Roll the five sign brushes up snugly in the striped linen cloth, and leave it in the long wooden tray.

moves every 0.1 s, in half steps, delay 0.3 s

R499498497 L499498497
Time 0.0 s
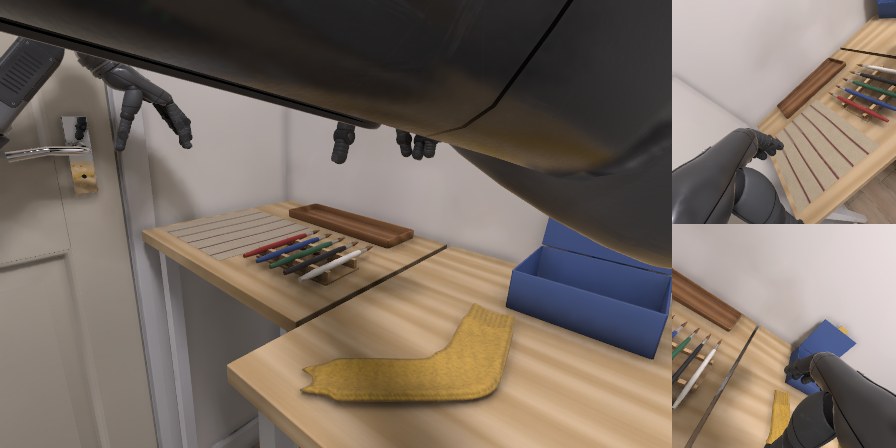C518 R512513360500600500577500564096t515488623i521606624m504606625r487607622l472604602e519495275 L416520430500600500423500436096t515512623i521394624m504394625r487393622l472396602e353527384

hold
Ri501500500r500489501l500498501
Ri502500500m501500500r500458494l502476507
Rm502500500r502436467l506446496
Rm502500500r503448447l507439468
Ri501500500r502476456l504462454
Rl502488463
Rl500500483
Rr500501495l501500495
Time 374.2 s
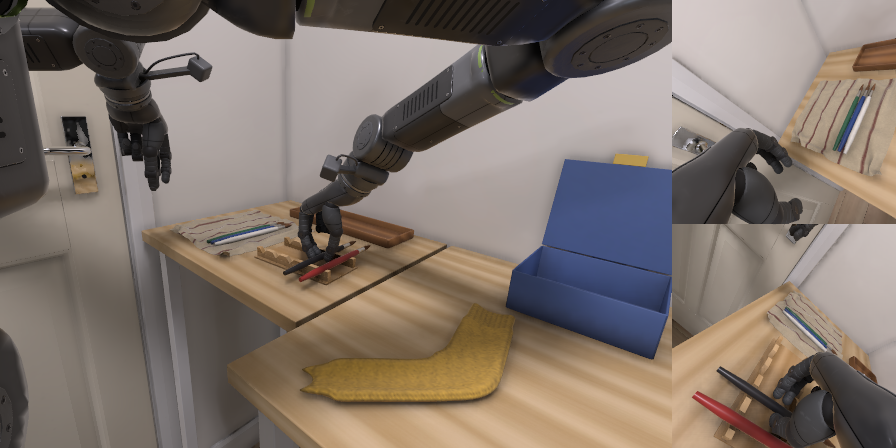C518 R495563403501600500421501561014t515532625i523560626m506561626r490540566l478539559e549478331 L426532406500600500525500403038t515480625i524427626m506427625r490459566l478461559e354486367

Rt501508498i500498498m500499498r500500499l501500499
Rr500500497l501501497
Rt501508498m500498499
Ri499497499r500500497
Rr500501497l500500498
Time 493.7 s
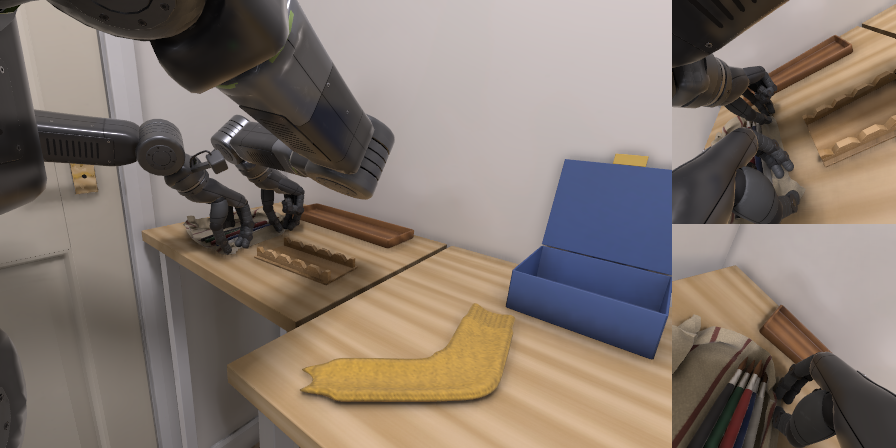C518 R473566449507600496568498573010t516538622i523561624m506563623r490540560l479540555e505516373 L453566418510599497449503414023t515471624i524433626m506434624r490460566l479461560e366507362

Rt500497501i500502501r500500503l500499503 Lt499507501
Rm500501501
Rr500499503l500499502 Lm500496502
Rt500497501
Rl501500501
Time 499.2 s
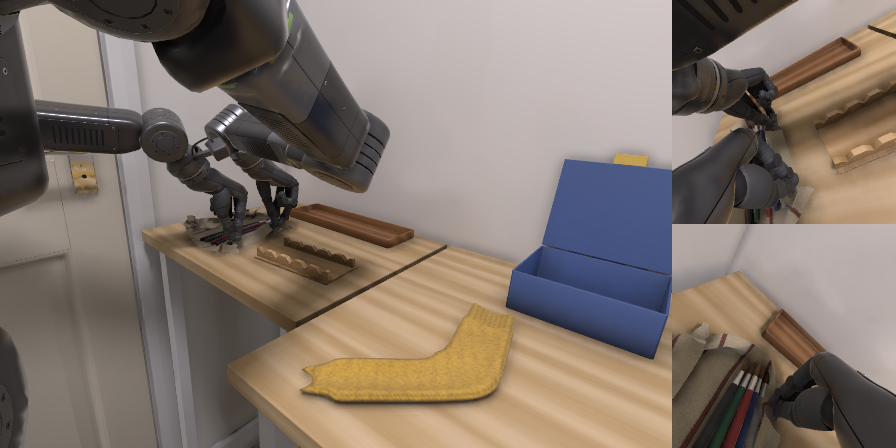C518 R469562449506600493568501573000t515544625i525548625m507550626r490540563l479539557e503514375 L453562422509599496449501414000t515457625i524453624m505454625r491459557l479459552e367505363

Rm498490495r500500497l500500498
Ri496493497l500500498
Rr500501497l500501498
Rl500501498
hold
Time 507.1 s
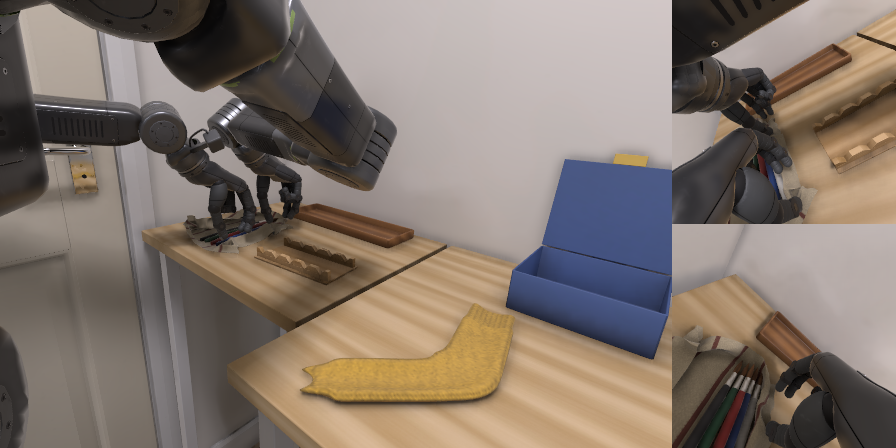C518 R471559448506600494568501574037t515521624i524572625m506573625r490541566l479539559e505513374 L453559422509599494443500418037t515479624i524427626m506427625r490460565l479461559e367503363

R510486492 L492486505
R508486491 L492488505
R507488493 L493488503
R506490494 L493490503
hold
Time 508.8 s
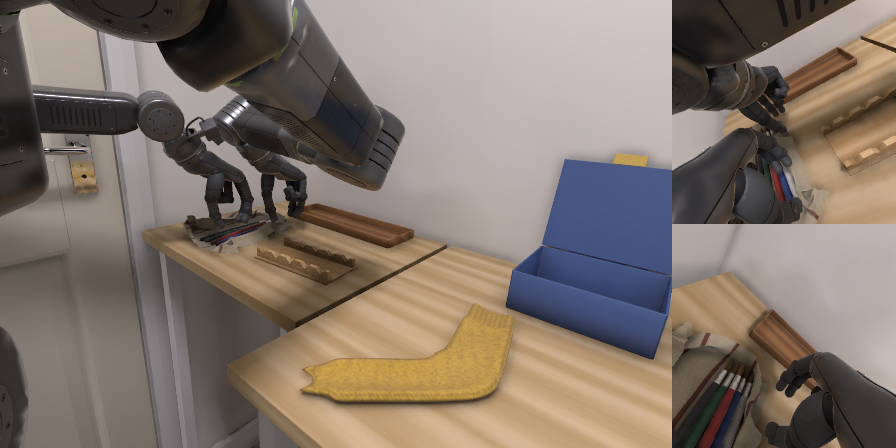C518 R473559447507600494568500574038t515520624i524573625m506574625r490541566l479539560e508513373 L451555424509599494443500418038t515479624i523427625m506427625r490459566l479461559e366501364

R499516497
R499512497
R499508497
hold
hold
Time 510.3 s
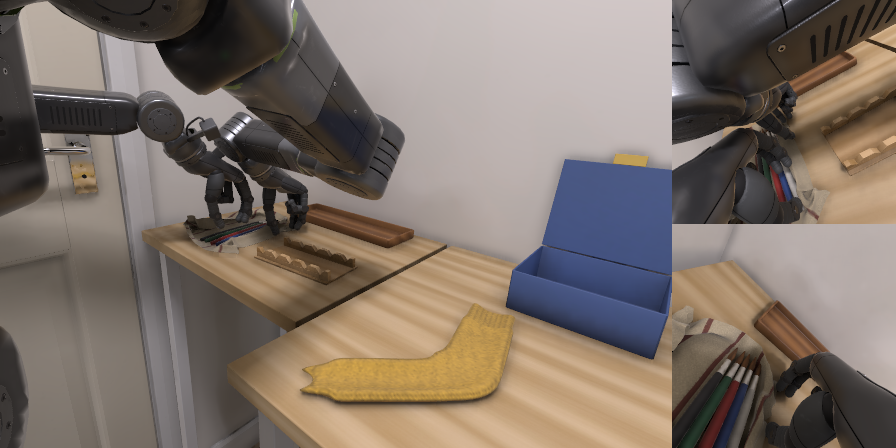C518 R475565446508600494568499574038t515520624i524573625m506574625r490541566l479539560e508516372 L451555424509599494443500418038t515479624i523427625m506427625r490459566l479461559e366501364

R510496488
R509492489
R505484492
R502478494e508486503
R502472494
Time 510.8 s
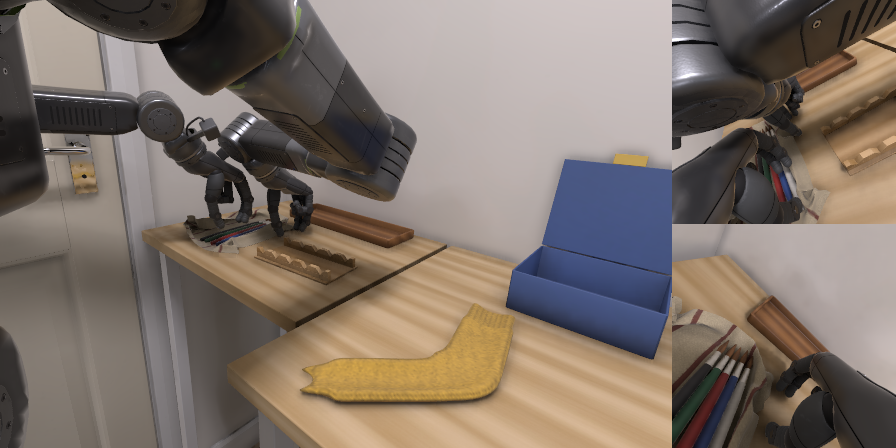C518 R478565443508600494568499573038t515520624i524573625m506574625r490541566l479539560e511515370 L451555424509599494443500418038t515479624i523427625m506427625r490459566l479461559e366501364

R500468496
R499464497
R498468499
R499476497
R498486499
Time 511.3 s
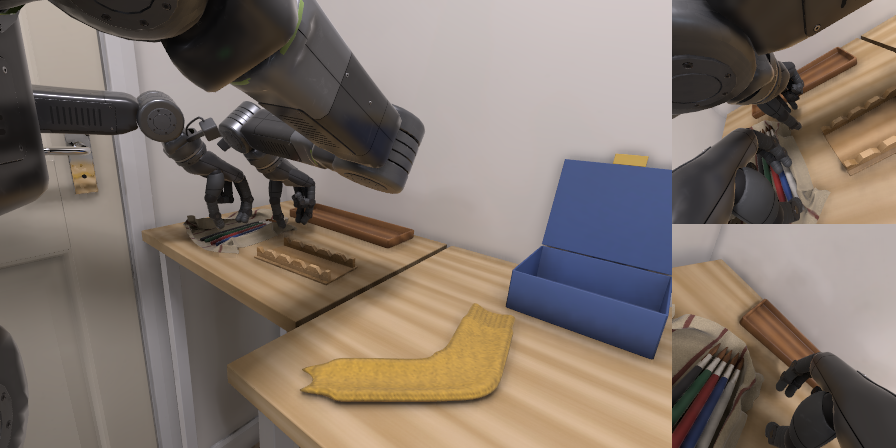C518 R478559442508600494568499573038t515520624i524573625m506574625r490541566l479539560e513513369 L451555424509599494443500418038t515479624i523427625m506427625r490459566l479461559e366501364

hold
hold
hold
L489492491502498501500
L481486481502492504500
R498496496 L465476469503486507500
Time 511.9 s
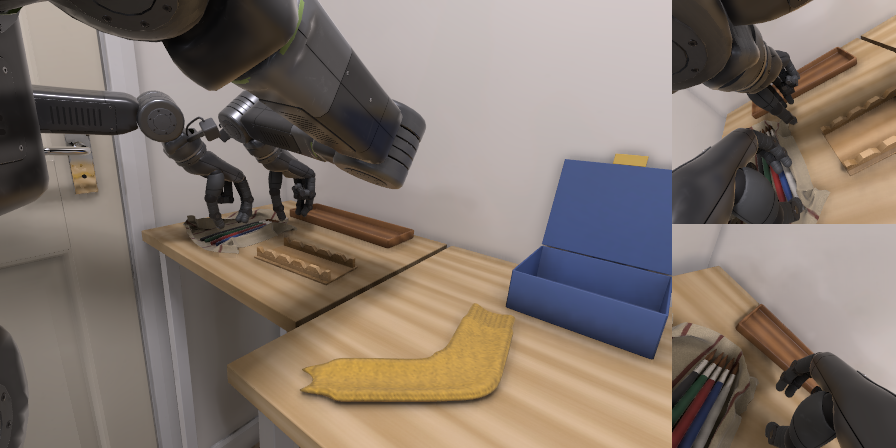C518 R478556442508600494568499573038t515520624i524573625m506574625r490541566l479539560e513511370 L451555424509599494443500418038t515479624i523427625m506427625r490459566l479461559e366501364

L456468458505480508500
R498496496 L447464453505476510500e446478504
R494496494 L446462447504472509500e453476503
R485500490502498501500 L447462453502468508500
R474502486504494505500 L448462455501462506500
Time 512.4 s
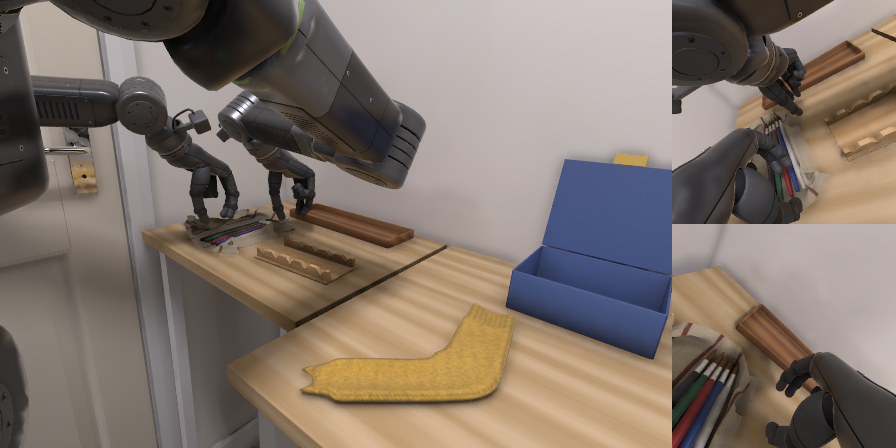C518 R478555442508600494568499574038t515520624i524573625m506574625r490541566l479539560e513511370 L444550418505600498452501412038t515479624i523427625m506427625r490459566l479461559e359500365

R465506480506492506500 L449460461501456503500
R462508478507492507500 L450460464499454502500
R458510476506492506500 L453460466499454502500
R456508477505492508500 L451460465499452502500
R457508478505492508500 L453462466499454502500e498484503
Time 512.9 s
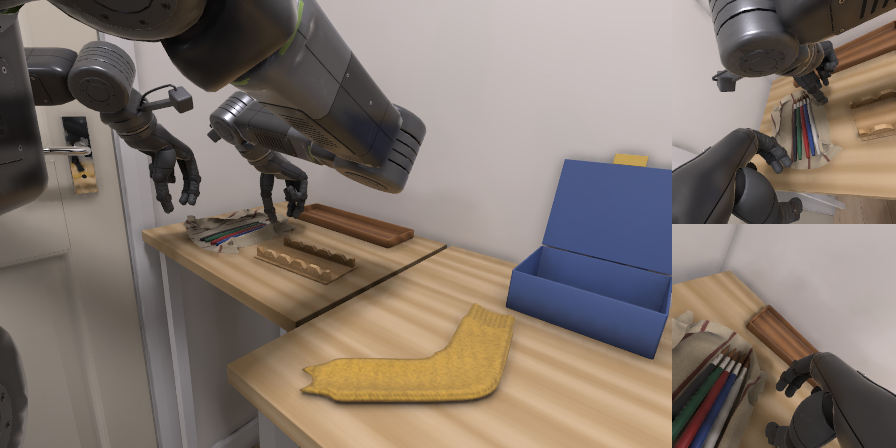C518 R473556439505600497565499576038t515520624i524573625m506574625r490541566l479539560e514513369 L431542408501600501480501402038t515479624i523427625m506427625r490459566l479461559e349496365

R462508478505492508500 L455466470497458501500e498484503
R468506483506494506500 L466470476497466501500e500480504
R480504487 L477480481500476500500e501482503
R490500494502498501500 L488488490499488502500e501486503
R495498497 Le503492502
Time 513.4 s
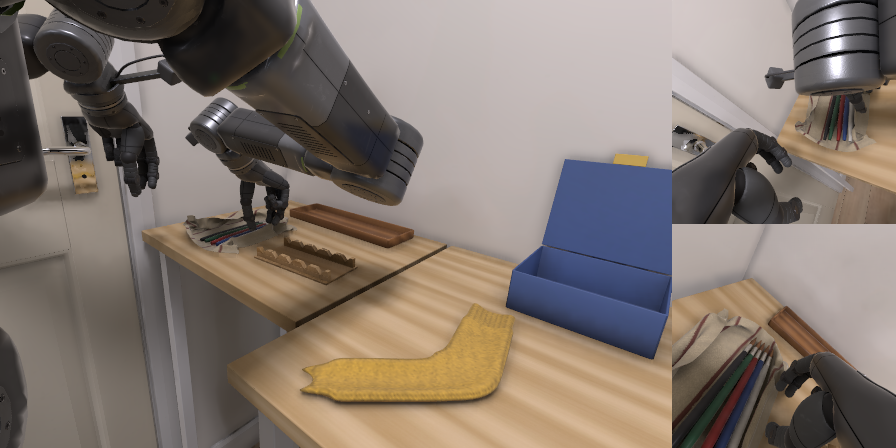C518 R463559435499600501560500580038t515520624i524573625m506574625r490541566l479539560e513516368 L420533401501600500517500402038t515479624i523427625m506427625r490459566l479461559e346493365

hold
L499498497500500500500
hold
hold
R499502497
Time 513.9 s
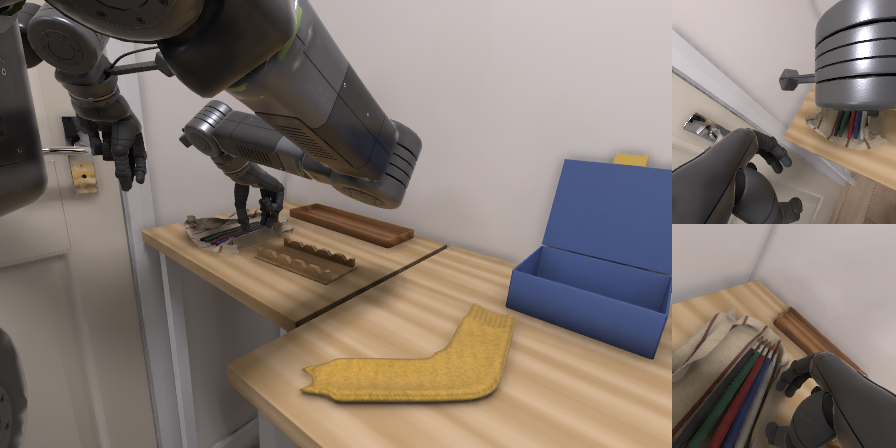C518 R461560434498600502559499581038t515520624i524573625m506574625r490541566l479539560e512517367 L418531399500600500525500403038t515479624i523427625m506427625r490459566l479461559e346490365

R499508497
R499516497
R499518497e502500497
R499518497
R499514497
R499512497
R499510497
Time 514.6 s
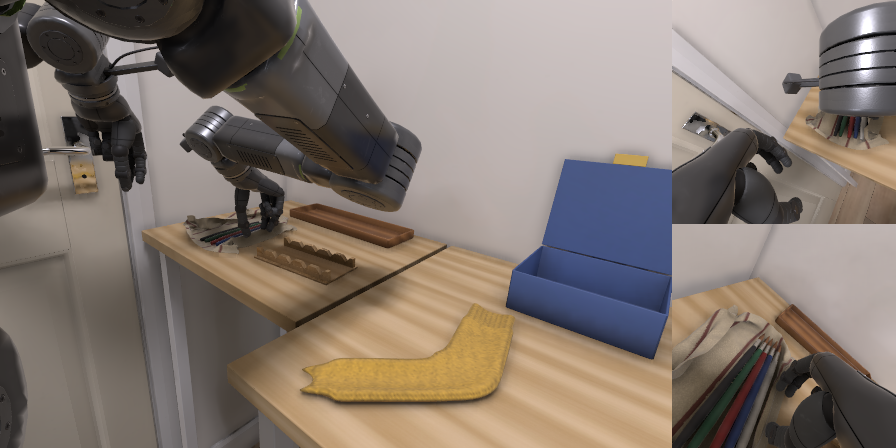C518 R461563434498600502559500581038t515520624i524573625m506574625r490541566l479539560e512518367 L418531399500600500525500403038t515479624i523427625m506427625r490459566l479461559e346490365

R499508497
hold
R499504497
hold
hold
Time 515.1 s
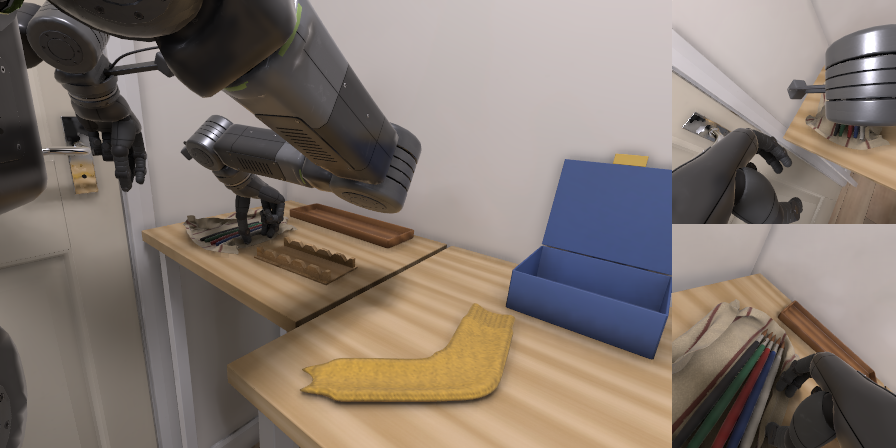C518 R462566434498600502559499581038t515520624i524573625m506573625r490541566l479539560e512519366 L418531399500600500525500403038t515479624i523427625m506427625r490459566l479461559e346490365

R502504494
R503504492
R506504490
R510504488t499500500
R511504486t498500500
R511504486
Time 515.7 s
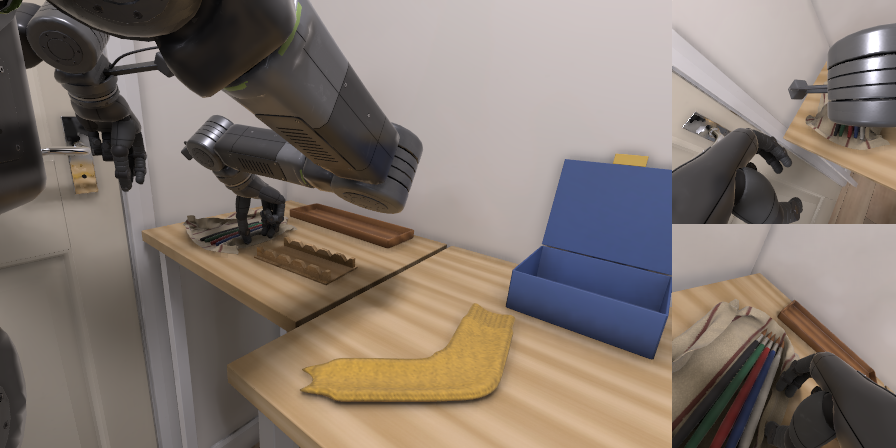C518 R462566433498600502559499581038t516521624i524573625m506573625r490541566l479539560e513519366 L418531399500600500525500403038t515479624i523427625m506427625r490459566l479461559e346490365

R511504486
R511504486t498499501
R511504486t497499501
R509504486
R507506488t497498500
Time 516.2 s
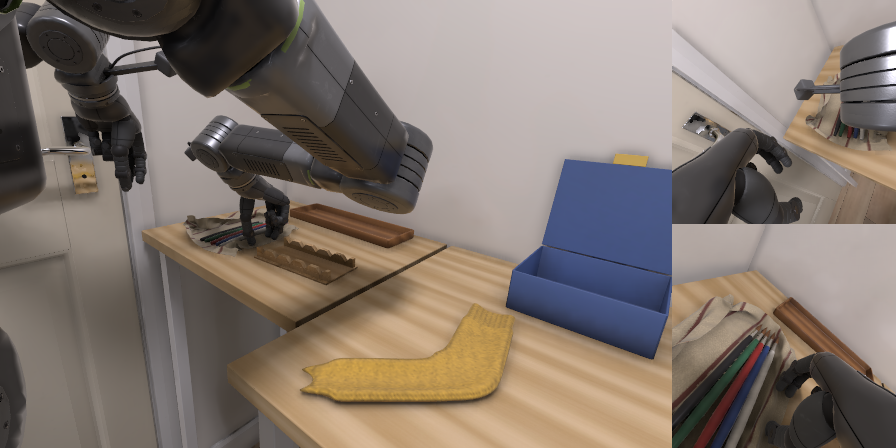C518 R465566431498600503559499581037t516521624i524573625m506573625r490541566l479539560e515518364 L418531399500600500525500403038t515479624i523427625m506427625r490459566l479461559e346490365

R506506490
hold
Rt497497500
hold
hold
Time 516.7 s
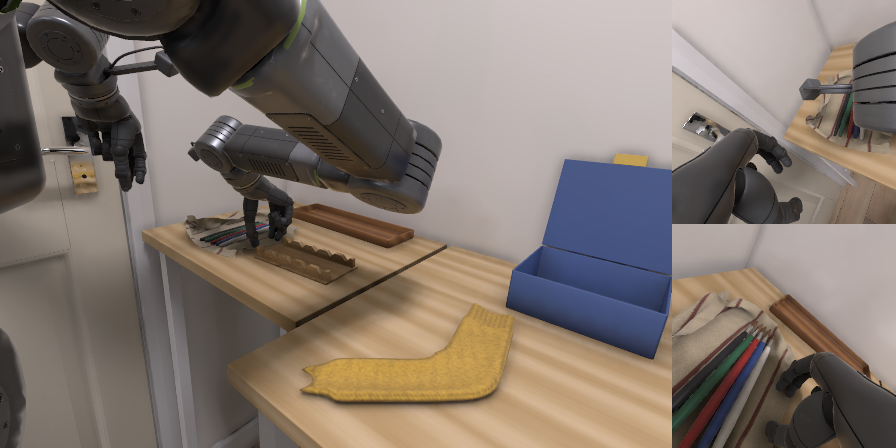C518 R466566429498600502559500581037t516521625i524573625m506573625r490541566l479539560e518518362 L418531399500600500525500403038t515479624i523427625m506427625r490459566l479461559e346490365

Rt497498500
R502508494
Rt497498500
hold
Rm500500501
hold
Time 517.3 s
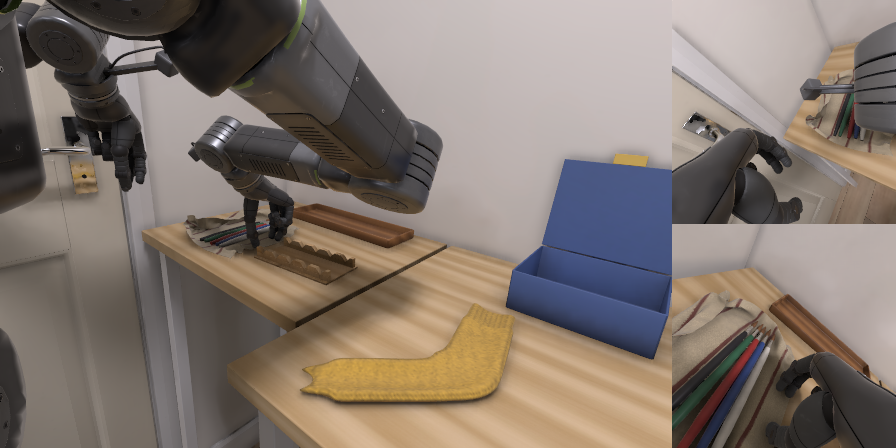C518 R467566429498600503559499581038t515521624i524573625m506573625r490541566l479539560e518518362 L418531399500600500525500403038t515479624i523427625m506427625r490459566l479461559e346490365

hold
Rt500504500i500496500m500495500
hold
R499508494t501505500i500496500m500495500
Rt500505500i500496500m500495500
Ri500496500m500495500
Rt500505500i500496500m500495500
Rt500505500i500496500m500495500
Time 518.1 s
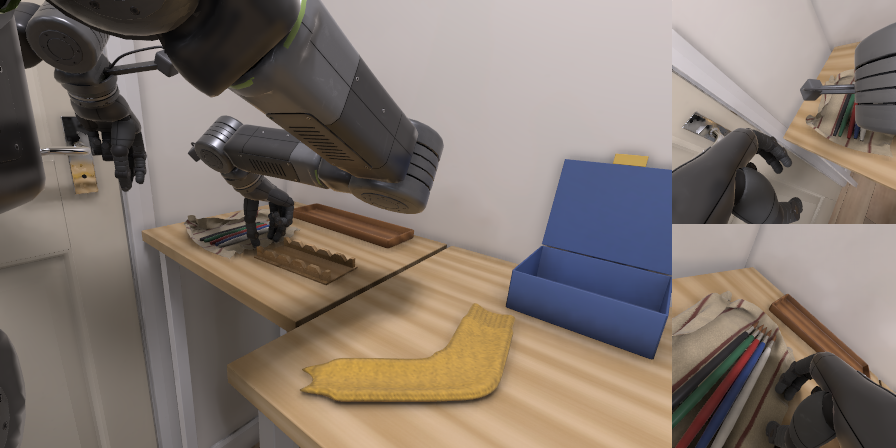C518 R467566429498600502559500581032t515522624i524569625m507568625r490541566l479539560e518518362 L418531399500600500525500403038t515479624i523427625m506427625r490459566l479461559e346490365

Rt500506500i500496500m500495500
Rt500506500i500496500m500495500
Rt500504499i500496500m500495500
Rt500501499i500496500m500495500
Ri500496500m500495500
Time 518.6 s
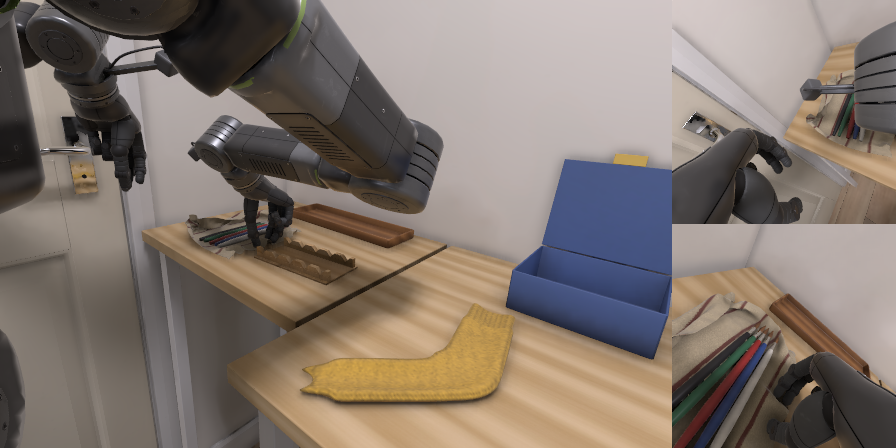C518 R466566429497600502559500581023t515525625i524563625m507561625r490541566l479539560e518518362 L418531399500600500525500403038t515479624i523427625m506427625r490459566l479461559e346490365

Ri500496500m500495500
Ri500496500m500496500
Ri500496500m500496500
Ri500496500m500496500
Ri500495500m500496500
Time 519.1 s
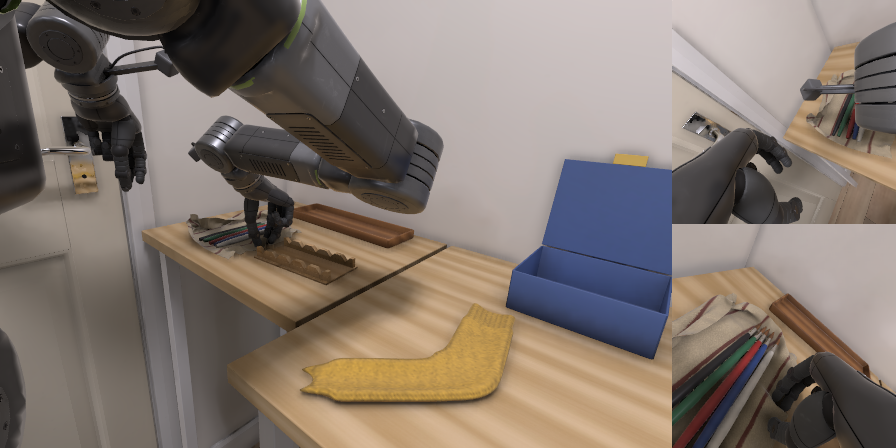C518 R467566429497600502559500581014t515526624i524557625m507553625r490541566l479539560e518518362 L418531399500600500525500403038t515479624i523427625m506427625r490459566l479461559e346490365

Ri500496500
Ri500496500
Rt500505500i499499500
Rt501511499i498497499m499497499r500500498l500500498
Rt501517496i498494497m499494497r500500497l501500497
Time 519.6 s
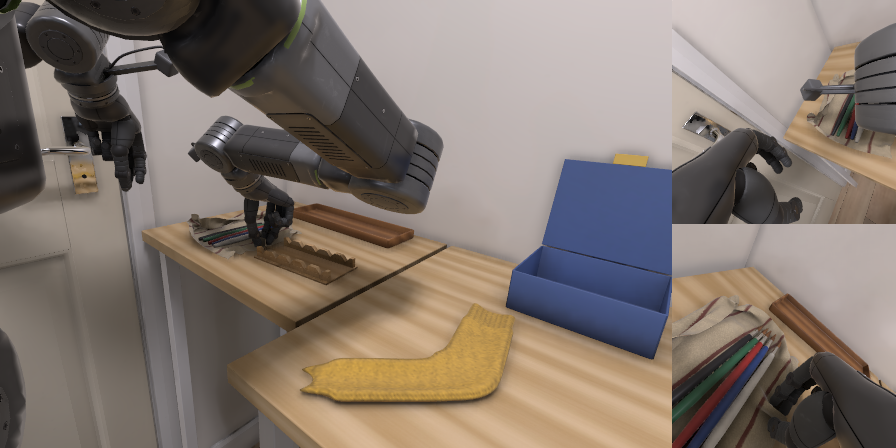C518 R467566429498600502559500581008t515526624i524550625m507547625r490541566l479539560e518518362 L418531399500600500525500403038t515479624i523427625m506427625r490459566l479461559e346490365

Rt501515496m499494497
Rt501512497i499495498r500500497l501501497
Rr500500497
Rl500500498
Rt500512497i498494498r500500497l500500498
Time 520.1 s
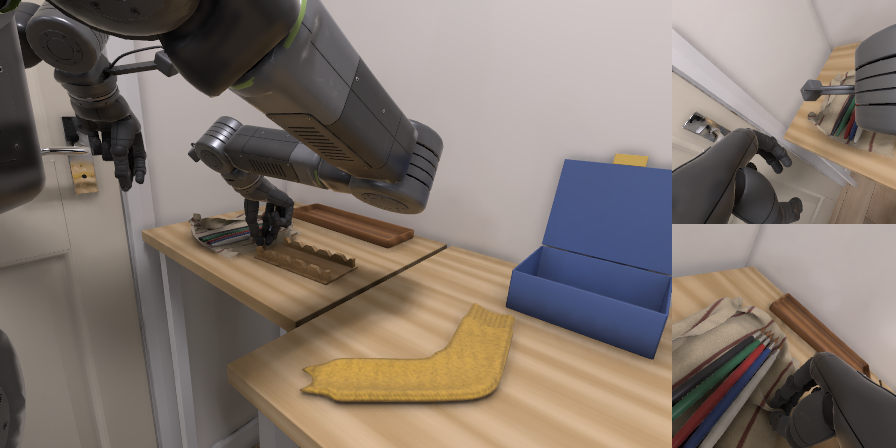C518 R467566429498600502559500581000t516533623i523547624m506544624r490541563l479539557e518518362 L418531399500600500525500403038t515479624i523427625m506427625r490459566l479461559e346490365

Rl500500498
Ri498494497r500501497l500501498
Rt500513496l500501498
hold
R499508497i498494498r500501498l500501499
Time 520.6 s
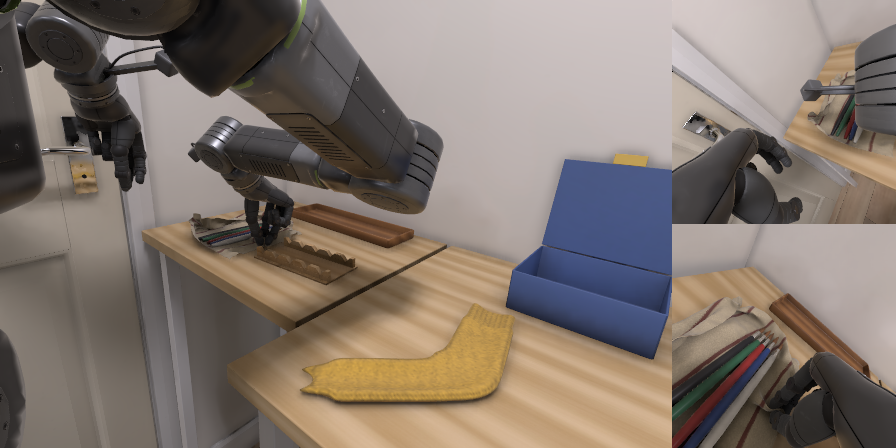C518 R467566429498600502559500581000t516534624i523546624m506544624r490540559l479540554e518518362 L418531399500600500525500403038t515479624i523427625m506427625r490459566l479461559e346490365

Rl500501499
Rr499501499
Rr499501499
hold
hold
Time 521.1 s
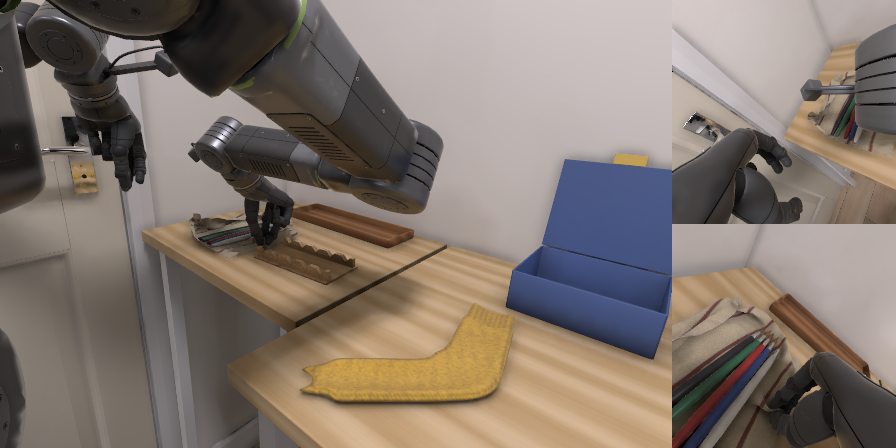C518 R467566429498600502559500581000t516534624i523546624m506544624r490542556l478541551e518518362 L418531399500600500525500403038t515479624i523427625m506427625r490459566l479461559e346490365

hold
R499504497
R498500499
R497492501
R493486503
R492478505
R490476505
R491478504
hold
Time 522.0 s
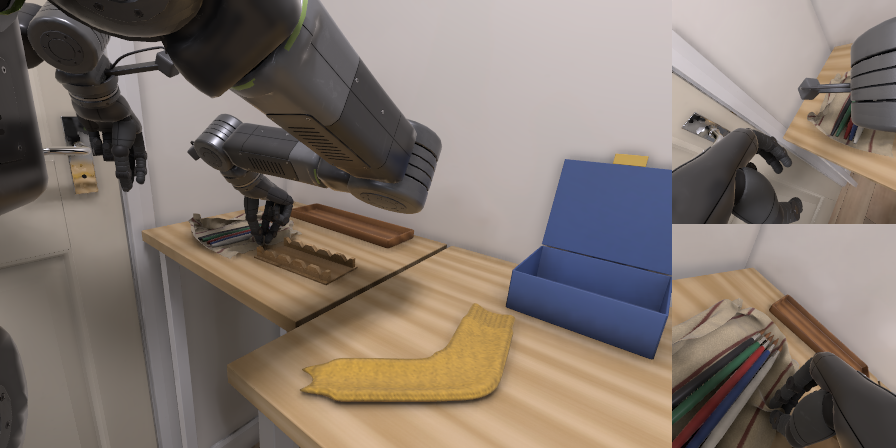C518 R466565430498600502559500581000t516534624i523547625m506544624r490543556l478542551e518518363 L418531399500600500525500403038t515479624i523427625m506427625r490459566l479461559e346490365

hold
hold
hold
R496496500498498499500
R494492501496498495500
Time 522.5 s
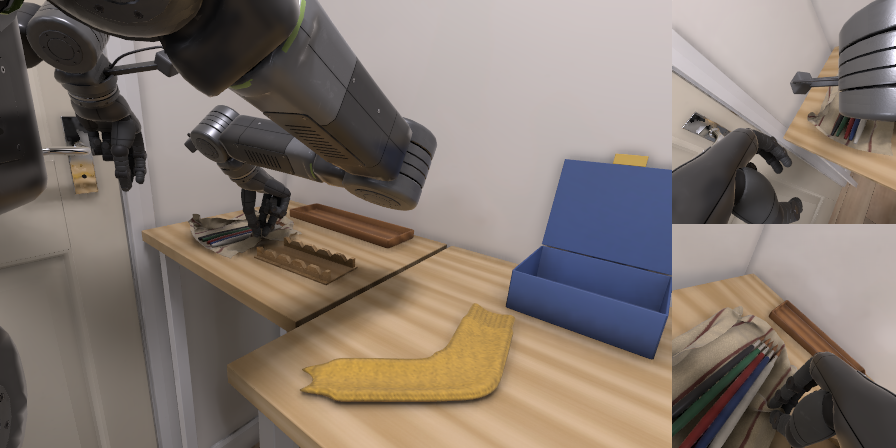C518 R465562430498600502559499581000t516534624i523547625m506544624r490543556l478542551e516517364 L418531399500600500525500403038t515479624i523427625m506427625r490459566l479461559e346490365

R490488505494498491500
R486486508491498485500
R483484508489496484500
R482482510487494483500
R481484512487494483500
R480484513488494481500
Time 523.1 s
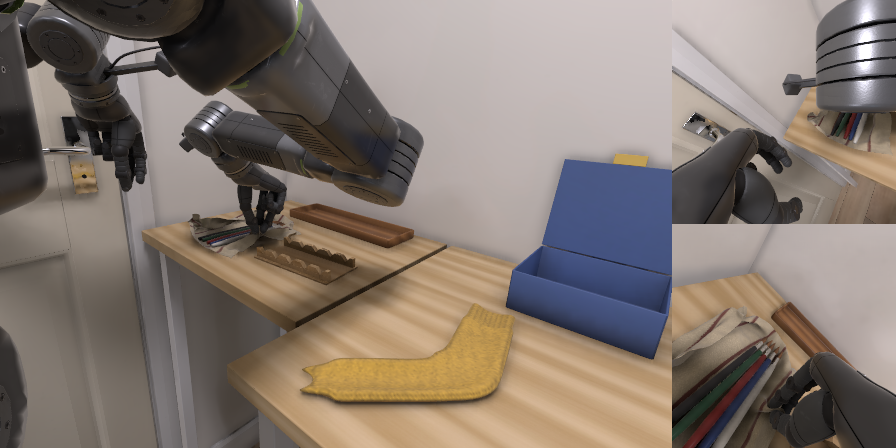C518 R463560432505600497557500582000t516534624i523547625m506544624r490543556l478542551e513517367 L418531399500600500525500403038t515479624i523427625m506427625r490459566l479461559e346490365

R479486515488494481500
R479486515488494481500
R476488516488494481500
R476490516491494480500
R476494516489494479500
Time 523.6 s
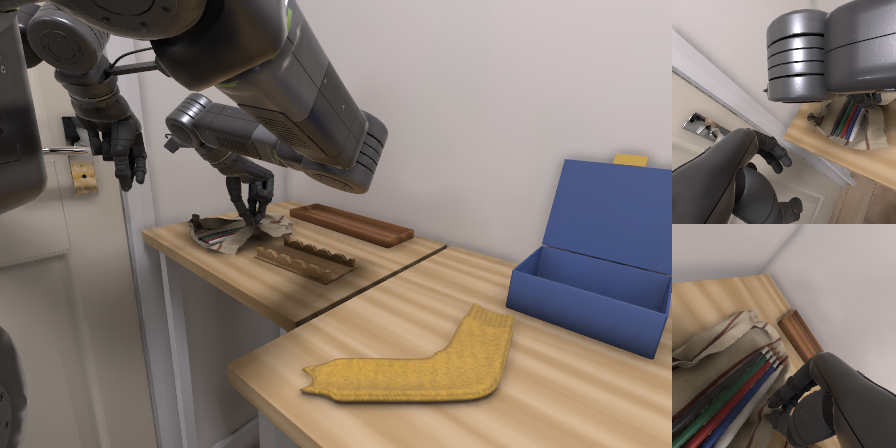C518 R459557435520597487553500585000t516534624i523547625m506544624r490543556l478542551e503515375 L418531399500600500525500403038t515479624i523427625m506427625r490459566l479461559e346490365

R478500517489494479500
R475506517488494481500
R475508517491494480500
R475510517491496480500
R479508515490496482500
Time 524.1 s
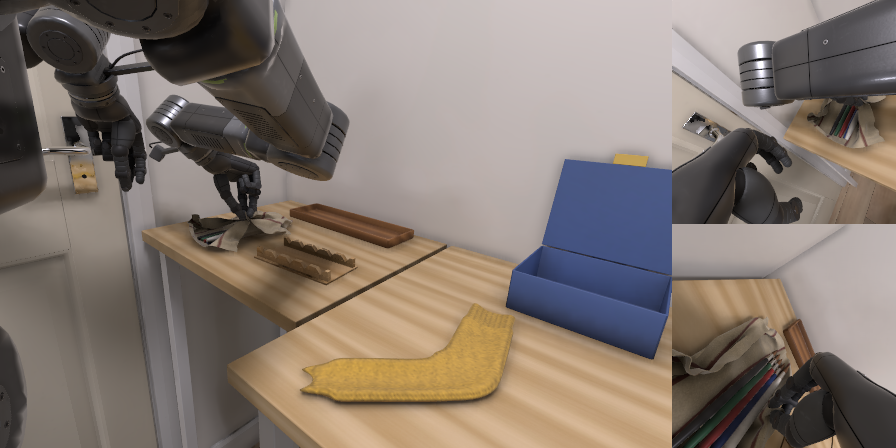C518 R455556439537591479549500587000t516534624i523547625m506544624r490543556l478542551e491512381 L418531399500600500525500403038t515479624i523427625m506427625r490459566l479461559e346490365

R483506513492496486500
R489502507496496491500
R493500503
hold
R499498497500500500500
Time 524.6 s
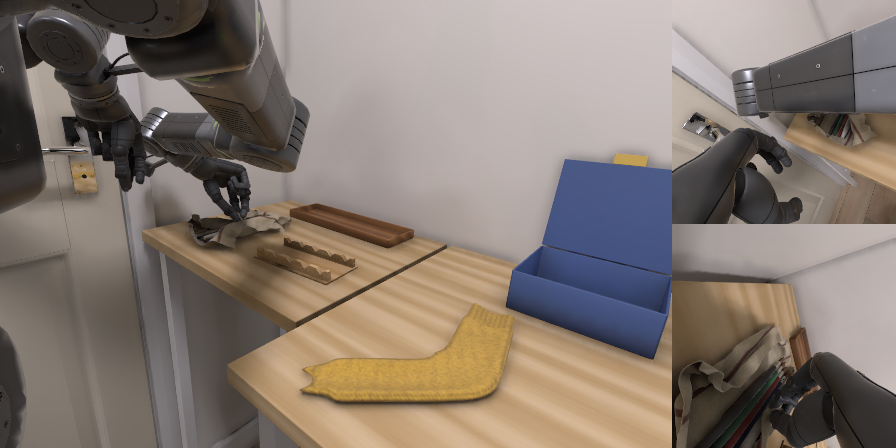C518 R450558443550582474546500589000t516534624i523547625m506544624r490543556l478542551e477510384 L418531399500600500525500403038t515479624i523427625m506427625r490459566l479461559e346490365

hold
hold
hold
hold
hold
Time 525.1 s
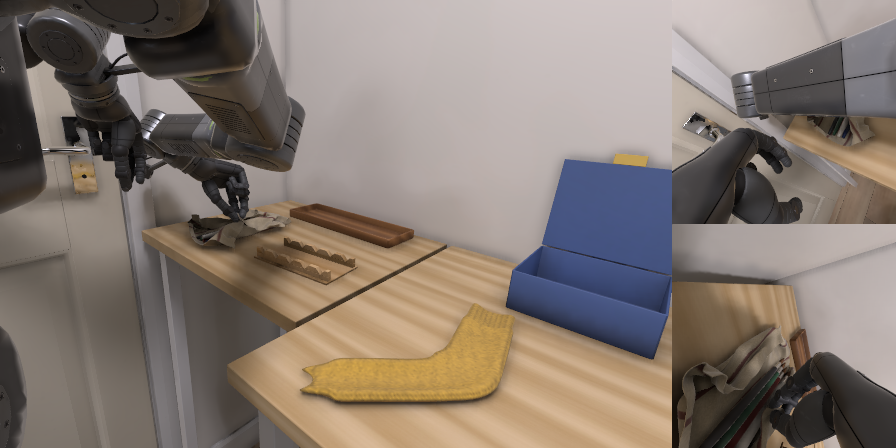C518 R450558443551582474545500589000t516534624i523547625m506544624r490543556l478542551e476510385 L418531399500600500525500403038t515479624i523427625m506427625r490459566l479461559e346490365

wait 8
R496496500
R494496501
R493494503502500501500e494490506
R492494505501500503500
R491492506502500504500
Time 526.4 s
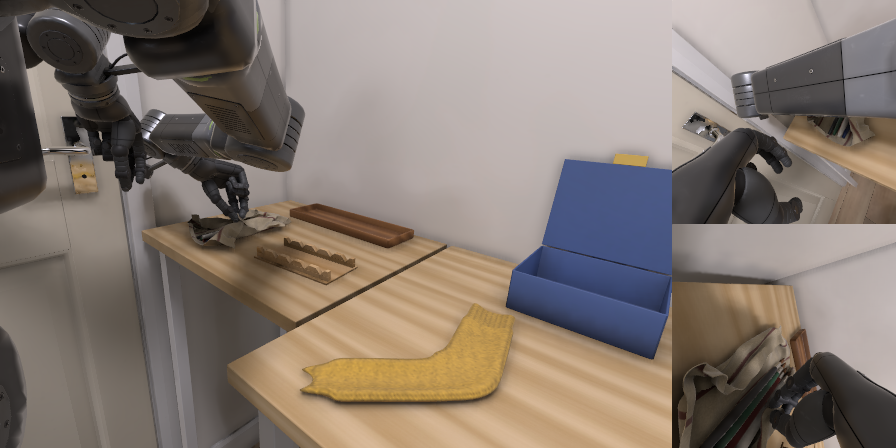C518 R450558443551582474545500589000t516534624i523547625m506544624r490543556l478542551e476510385 L418531399500600500525500403038t515479624i523427625m506427625r490459566l479461559e346490365

R490492505
R490494505502500504500
R490496505
R491498506
R490500505502500501500
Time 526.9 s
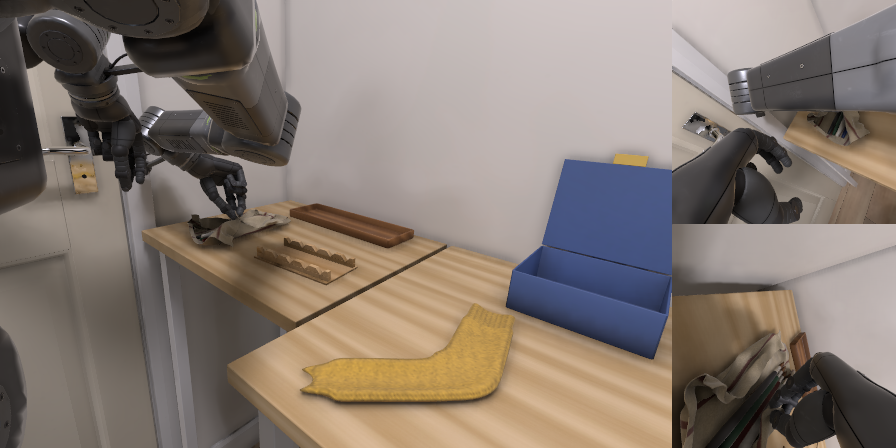C518 R448557445550583475545500589000t516534624i523547625m506544624r490543556l478542551e474508385 L418531399500600500525500403038t515479624i523427625m506427625r490459566l479461559e346490365

R490502505
R490502505502500501500
hold
R496498502502500501500
hold
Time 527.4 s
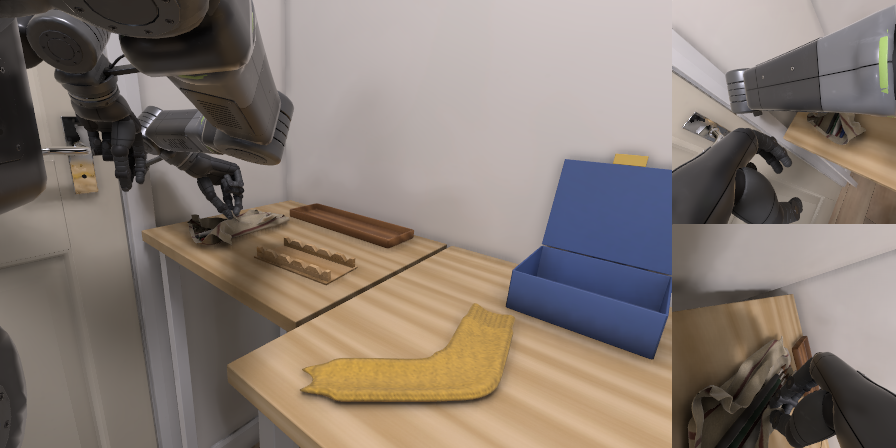C518 R446558447548584475545500589000t516534624i523547625m506544624r490543556l478542551e472508386 L418531399500600500525500403038t515479624i523427625m506427625r490459566l479461559e346490365

hold
hold
hold
hold
Rt500510497i499496498m500499498r500500501l500500501
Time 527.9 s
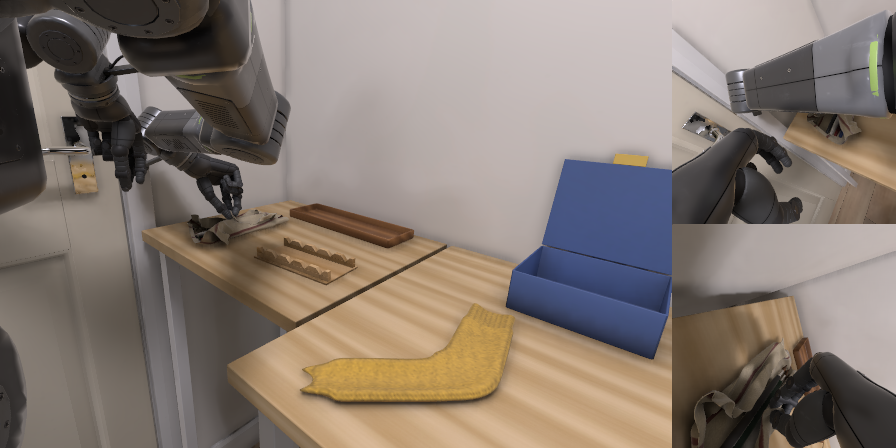C518 R445558448548585476545500589000t516534624i523547625m506544624r490543556l478542551e470508386 L418531399500600500525500403038t515479624i523427625m506427625r490459566l479461559e346490365

Rt500503499i501508502m500509501r500500503l501498503
R498496499t499495500i501515501m500516501r500498508l501498506
Rt499492501i500516501m500519501r500498506l500498504
Ri500514501m500515501r500499503
Ri500507500m500508501r500500502l500500502
Rr500500502
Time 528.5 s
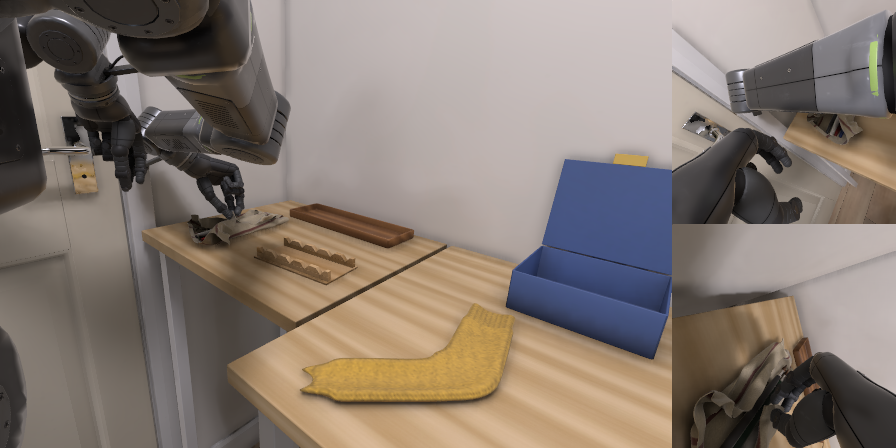C518 R445558448548584476545500589007t516534623i524556626m506555624r490541561l479540555e470508386 L418531399500600500525500403038t515479624i523427625m506427625r490459566l479461559e346490365

Rr500499503
Rr500500502l501500502
hold
Rr500500501
R497496498
R497492498
R498488499501502503500
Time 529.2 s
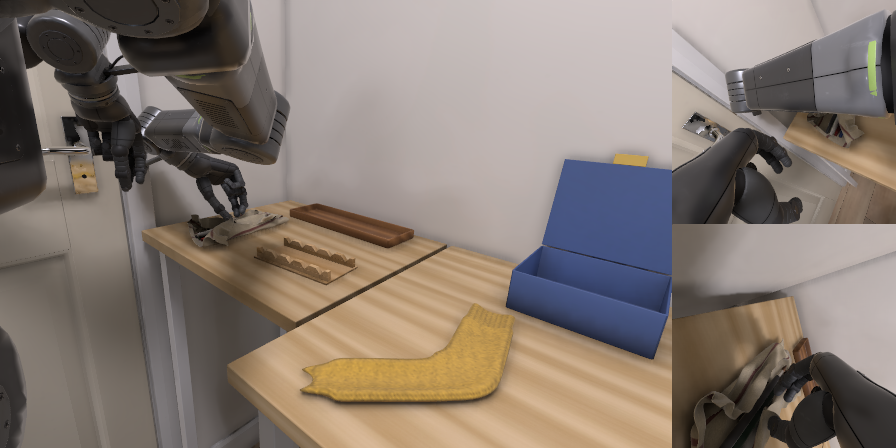C518 R445558448548584476545500589024t515527624i524566626m506566625r490540566l479539559e470508386 L418531399500600500525500403038t515479624i523427625m506427625r490459566l479461559e346490365

R500482500503504507500t500498500i500502500m500502500
R500474500505506508500t499500500i500501500m500500499
R502468501505506510500t500495500i500505500m500505500
R503464499509508513500t500499500i500501500m500501500
R510466495509510515500t500494500i500505499m500505500
R518472486512512519500t500498500i500502500m500502500
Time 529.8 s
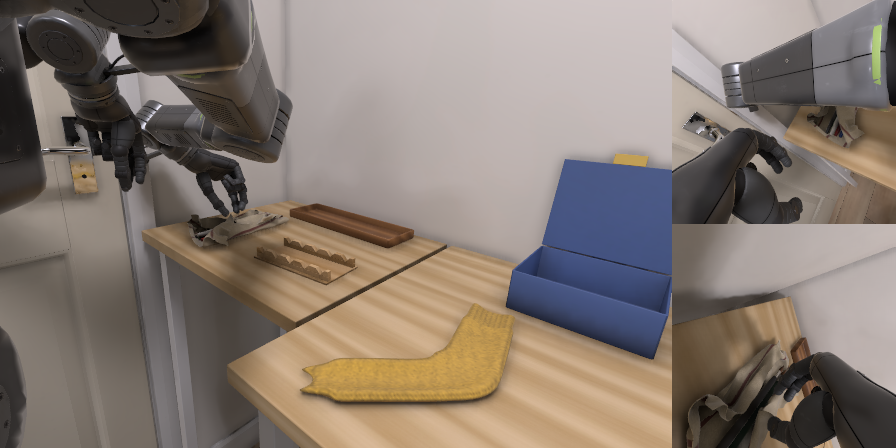C518 R445555448545586476547500588026t515526624i524567626m506567625r490540566l479539559e471507386 L418531399500600500525500403038t515479624i523427625m506427625r490459566l479461559e346490365

R530480479513512520500t500495500i500505500m500505500
R540484471517512522500t500498500
R542486467516514524500t500494500i500505500m500505500
R543488466516514524500t500497500m500504500
R540494466515512521500t500495500i500504500m500504500
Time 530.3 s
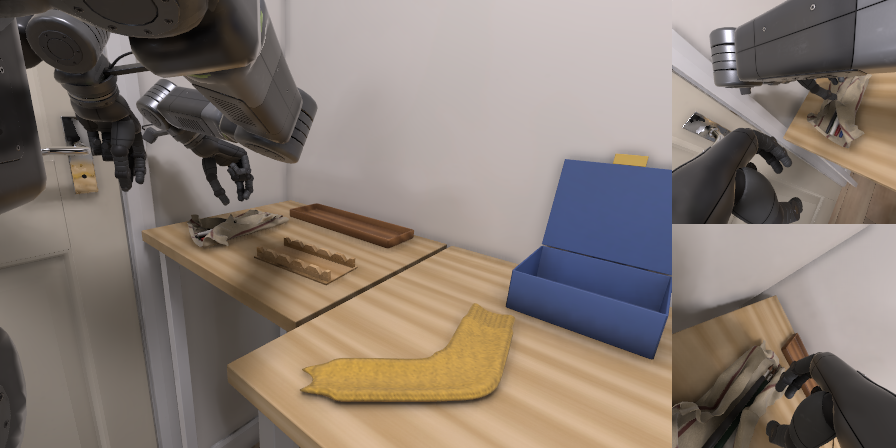C518 R448549447530593481554499584036t515522624i524572626m506572625r490540566l479539559e481507385 L418531399500600500525500403038t515479624i523427625m506427625r490459566l479461559e346490365

R539500468514510518500i500504500m500504500e570512468
R534508469513508517500t500495500i500504500m500504500
R531514470512508515500i500504500m500504500
R531518470512508515500t500495500i500504500m500504500
R529516473511506512500t500496500m500504500
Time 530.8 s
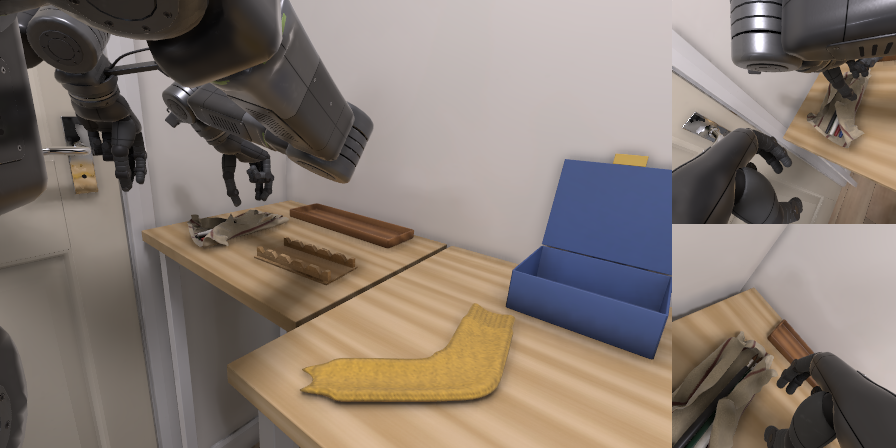C518 R457548440511599492563499578048t515516624i524579626m506579625r490540566l479539559e500512378 L418531399500600500525500403038t515479624i523427625m506427625r490459566l479461559e346490365

R524514477508506510500t500495500i500504500m500504500
R516510482506504509500t500491500i500508500m500508500
R509506489
hold
hold
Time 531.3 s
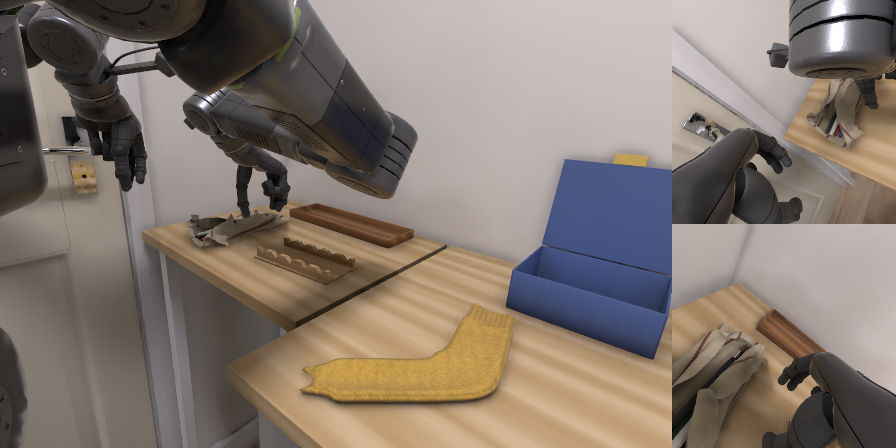C518 R464552434499600502567499574061t515509624i524584626m506585625r490540566l479539559e512515369 L418531399500600500525500403038t515479624i523427625m506427625r490459566l479461559e346490365

hold
Rt501501500m500499500 L499498497t500501500
R501496503 L503502499500504500500
R503496507497500501500t500503500i499498500m500497500 L508506503500510500500t500502500i500498500m500498500
R508496514493500503500t500504500i499499500m500498500 L516512508500518500500
R511494521490500505500t500508500i499496500m500496500r500500498l500500498 L521516511501524498500t500503500i500497500m500497500
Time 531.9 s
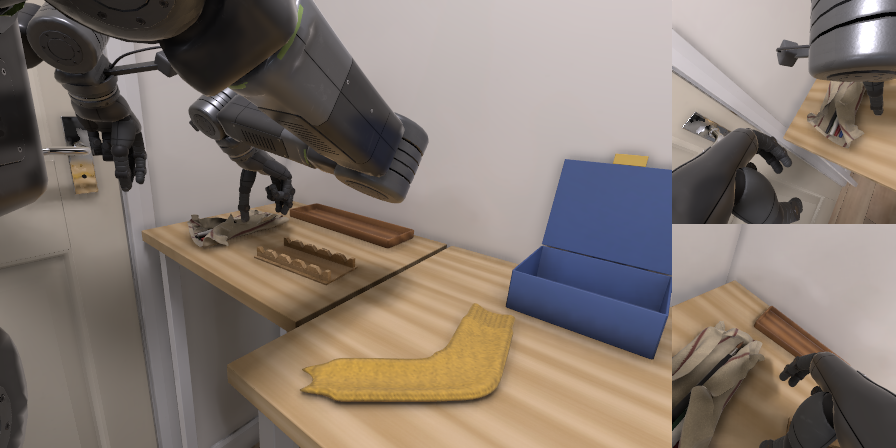C518 R466553433497600503568500573074t515502624i524591626m506591625r490540566l479539559e514515367 L418531399500600500525500403038t515480624i523427625m506427625r490459566l479461559e346490365

R513494527490500505500t500504500i500496500m500496500r501500500l500499500 L526522514501528498500
R514494530490500505500t500505500m500495500r500500501l500500501 L527524517500530500500t500503500i500498500m500498500
R515494528490500505500t500503500i501496500m500495500r500500501 L527524517500532500500m500498500
R515492528489500507500t500504500i500496500m500495500 L527522517503534499500t500503500i500498500m500497500
R515494528487500506500t500504500i500496500m500495500 L528522515501532498500i500498500m500498500
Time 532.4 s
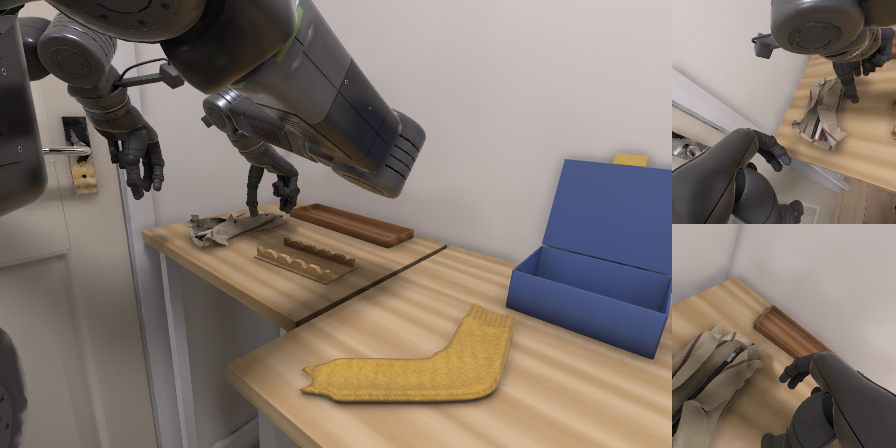C518 R468553438493600496568507573063t515509624i523587626m506586625r490540565l479539559e513514369 L423536402500600500508500400044t515483624i523423625m506423625r490459566l479461559e346492365

R515494528488500504500t500504500i500496500m500495500 L528524515501532498500t500502500i500497500m500498500
R514494530490500505500t500504500i500495500m500495500 L530524516500532500500t500502500m500498500e509504501
R513494527490500505500t500504500i500495500m500495500 L527524517501532498500t500502500i500498500m500498500e509502501
R511494524490500505500t500504500i500495500m500496500 L528522520501534498500t500503500i500498500m500498500
R510494518491500504500t500504500i500495500m500497500 L528526523498536499500i500498500m500498500
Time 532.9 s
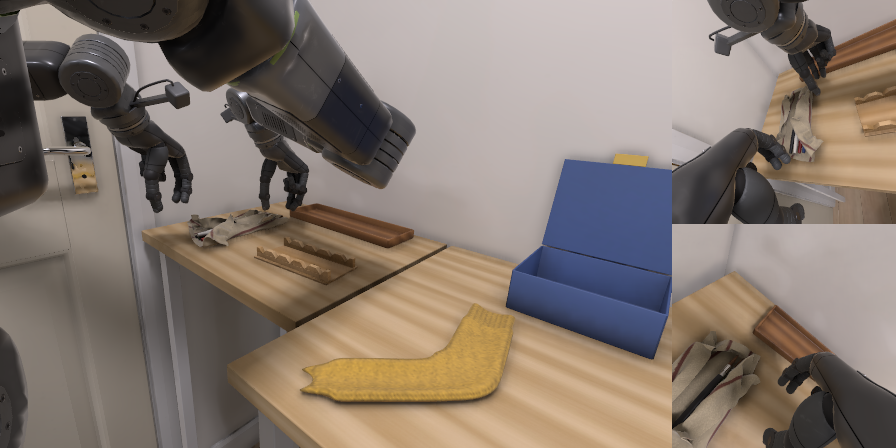C518 R472552445489598486567518572051t515514624i524581626m506579625r490540566l478539560e510511372 L431542407500600500480500402050t515486624i524420625m506420625r490459566l479461559e347494365

R505496510t500501500i500499500m500499500 L529528530497538498500t500503500i500497500m500497500
R504496505t500505499i500497499m500496499r500500499l500500499 L528530534497538498500m500498500
Rt499500500i500499500m500499500 L528530539497538498500t500503500i500496500m500497500
Rt500505499i500496499m500497499 L530530538494540498500i500498500
Rt500500501i500499500m500502500r500500501l501500500 L528530539494540498500t500504500i500496500m500496500
